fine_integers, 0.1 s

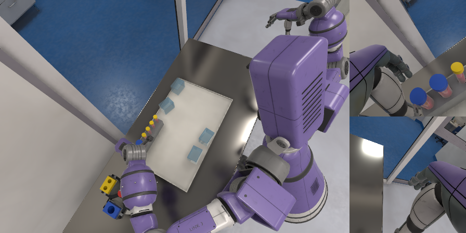R 323 -517 283, 0 0 -100, 96 -27 0, 96, tips 15 -12 123, 21 106 124, 4 106 125, -12 107 122. L 523 332 156, 0 0 -100, -99 -13 0, 53, tips 15 -13 125, 24 -80 126, 7 -81 125, -10 -41 66. Base. Camera 150 319 1030, 34 -25 -91, -76 -64 -11
32275,-51711,28269,24948,19010,-10,9600,1504,-1200,12308,2108,10567,12423,400,10620,12530,-1250,10670,12162,52336,33151,15602,23614,-20705,-18,5269,1491,-1291,12458,2385,-8048,12559,667,-8072,12549,-988,-4062,6576,0,0,0

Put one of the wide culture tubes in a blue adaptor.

32277,-51715,28268,24949,19010,-10,9600,1493,-1193,12310,2113,10562,12425,393,10616,12531,-1256,10666,12164,52460,33369,14101,23615,-20708,-18,4703,1491,-1791,12408,2386,-7798,12509,666,-7772,12499,-990,-4070,6514,4,0,0
